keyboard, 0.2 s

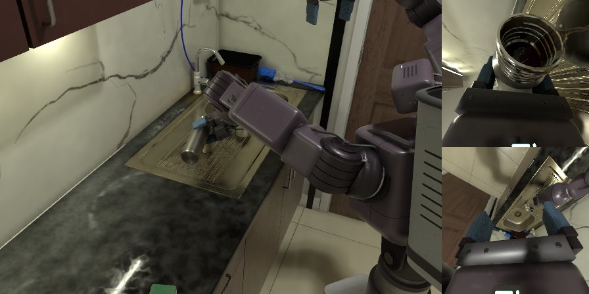R 293 300 1091, 0 100 0, -94 0 -35, 94. L -71 764 1240, -92 36 -16, 36 93 4, 64. Camera 893, 0 55 83, 100 -1 0

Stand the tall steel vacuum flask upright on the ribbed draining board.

L> r2 w1 k1 e1 x10
